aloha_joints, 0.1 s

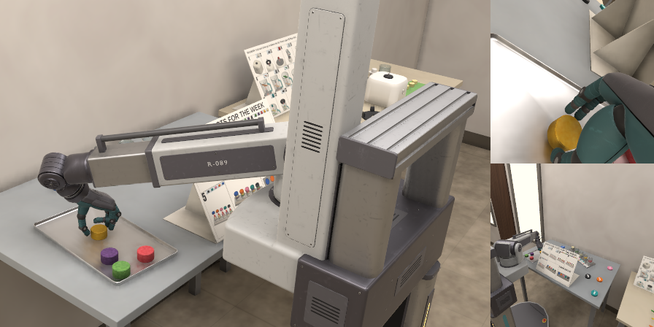R joints -31 77 123 -25 -105 136, 539 190 30, 0 0 -100, -28 -96 0, 48, tips 15 15 122, 24 77 123, 6 78 123, -8 31 78, -18 32 70. Torso joints 711. Base. Camera -549 1120 914, 51 -74 -44, -80 -59 6
[-0.534, 1.353, 0.123, -0.439, -1.828, 2.374, 0.51, 0.015, 0.015, 0.122, 0.024, 0.077, 0.123, 0.006, 0.078, 0.123, -0.008, 0.031, 0.078, -0.018, 0.032, 0.070, 0.711, 0.000, 0.000, 0.000]

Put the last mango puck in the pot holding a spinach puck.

[-0.534, 1.352, 0.123, -0.439, -1.828, 2.374, 0.45, 0.015, 0.018, 0.122, 0.024, 0.072, 0.123, 0.006, 0.073, 0.123, -0.008, 0.031, 0.077, -0.018, 0.032, 0.071, 0.711, 0.000, 0.000, 0.000]
